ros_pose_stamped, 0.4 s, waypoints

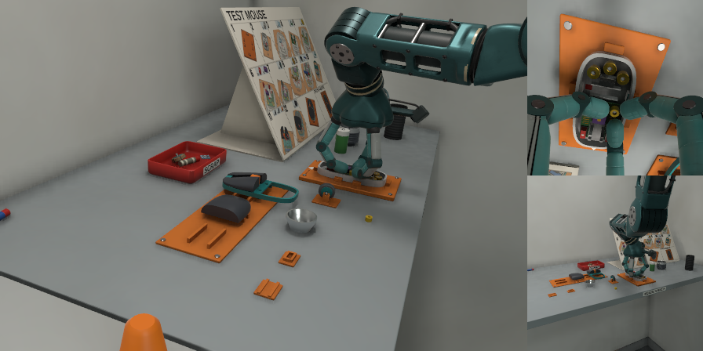R 239 -342 18, 1 0 -100, 85 53 1, 15, tips 0 -16 137, 13 8 136, -13 8 136. Base. Camera 633 317 307, -31 -87 -38, -95 30 8
pose: {position: {x: 0.2390, y: -0.3422, z: 0.0183}, orientation: {x: 0.484, y: 0.875, z: 0.001, w: 0.004}}
gripper: {position: 0.0145}
thumb: {thumb_x: 0.0000, thumb_y: -0.0162, thumb_z: 0.1366}
index: {index_x: 0.0130, index_y: 0.0075, index_z: 0.1362}
middle: {middle_x: -0.0134, middle_y: 0.0077, middle_z: 0.1364}
base: {forward: 0.0000, left: 0.0000, turn_left: 0.000}

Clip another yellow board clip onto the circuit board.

pose: {position: {x: 0.2390, y: -0.3420, z: 0.0201}, orientation: {x: 0.484, y: 0.875, z: 0.001, w: 0.004}}
gripper: {position: 0.0179}
thumb: {thumb_x: 0.0000, thumb_y: -0.0174, thumb_z: 0.1365}
index: {index_x: 0.0150, index_y: 0.0088, index_z: 0.1363}
middle: {middle_x: -0.0154, middle_y: 0.0090, middle_z: 0.1365}
